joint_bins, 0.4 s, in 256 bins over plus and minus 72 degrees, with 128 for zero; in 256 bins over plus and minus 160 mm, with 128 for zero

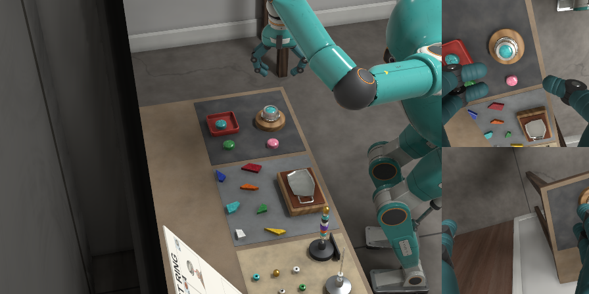R joints 140 44 -59 86 115 -115 -7, 439 -17 242, 0 0 -100, 0 100 0, 126, tips 0 -75 146, 12 74 147, -12 74 147. L joints 128 75 -66 103 -67 108 -124, 474 211 164, -1 0 -100, -100 9 1, 56, tips 0 37 134, 12 -36 136, -12 -36 136. Torso joints 351. Camera 535 1715 1305, 4 -73 -68, -100 -4 -2

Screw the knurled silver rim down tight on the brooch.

done
